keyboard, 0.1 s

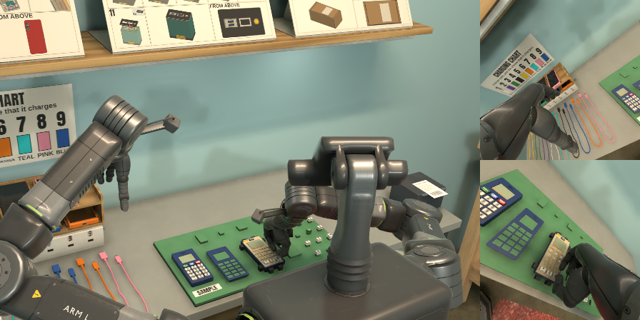R 148 823 1080, 15 98 -11, -42 17 89, 2, tips 18 35 106, 18 59 108, 6 43 74, -10 40 66, -22 39 60. L -215 561 915, 0 100 0, 49 0 -87, 96, tips 15 12 123, 21 -106 124, 4 -106 125, -13 -107 122, -28 -104 102. Base. Camera 864, 3 46 89, 100 -6 0

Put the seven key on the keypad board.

R> d13 r2 w13 i1 j1
